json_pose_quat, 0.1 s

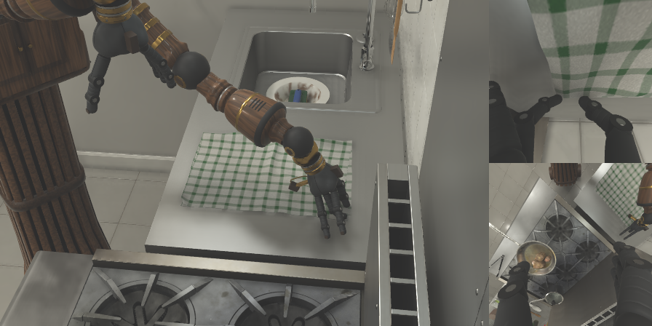R 666 29 583, 0 0 -100, 0 100 0, 126, tips 0 -75 145, 23 74 147, 0 74 147, -23 74 147. L 736 528 35, 42 32 -85, -61 80 1, 25, tips 0 22 145, 23 -102 129, 0 -21 147, -23 -103 129. Camera 1598 -367 1225, -63 43 -64, 59 80 -4
{"right": {"position": [0.666, 0.029, 0.583], "rotation": [0.000, 0.000, -1.000, 0.000], "gripper": 0.126, "thumb": [0.000, -0.075, 0.145], "index": [0.023, 0.074, 0.147], "middle": [0.000, 0.074, 0.147], "ring": [-0.023, 0.074, 0.147]}, "left": {"position": [0.736, 0.528, 0.035], "rotation": [0.259, -0.306, 0.912, 0.090], "gripper": 0.025, "thumb": [0.000, 0.022, 0.145], "index": [0.023, -0.102, 0.129], "middle": [0.000, -0.021, 0.147], "ring": [-0.023, -0.103, 0.129]}}

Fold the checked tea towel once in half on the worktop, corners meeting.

{"left": {"position": [0.735, 0.528, 0.028], "rotation": [0.260, -0.306, 0.912, 0.090], "gripper": 0.026, "index": [0.023, -0.103, 0.129], "ring": [-0.023, -0.102, 0.129]}}
